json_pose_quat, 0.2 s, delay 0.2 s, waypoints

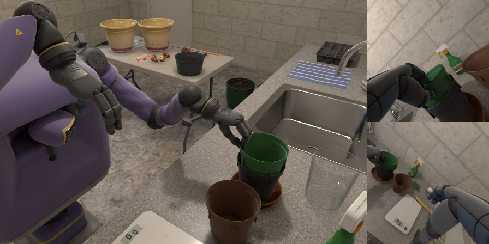R 414 7 341, 0 0 -100, 100 0 0, 83, tips 17 -11 104, 26 92 107, 7 92 107. L 599 326 160, 54 3 -84, -84 -7 -54, 0, tips 17 -34 105, 26 -47 106, 7 -47 106. Camera 835 -276 634, -49 68 -54, 81 58 -1
{"right": {"position": [0.414, 0.007, 0.341], "rotation": [0.000, 0.707, 0.707, -0.001], "gripper": 0.083, "thumb": [0.017, -0.011, 0.104], "index": [0.026, 0.092, 0.107], "middle": [0.007, 0.092, 0.107]}, "left": {"position": [0.599, 0.326, 0.160], "rotation": [0.203, -0.705, 0.651, -0.194], "gripper": 0.000, "thumb": [0.017, -0.034, 0.105], "index": [0.026, -0.047, 0.106], "middle": [0.007, -0.047, 0.106]}}

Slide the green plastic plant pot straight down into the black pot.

{"right": {"position": [0.414, 0.007, 0.342]}, "left": {"position": [0.599, 0.326, 0.150], "rotation": [0.212, -0.703, 0.649, -0.198], "thumb": [0.021, -0.063, 0.090], "index": [0.026, -0.027, 0.093], "middle": [0.007, -0.035, 0.100]}}
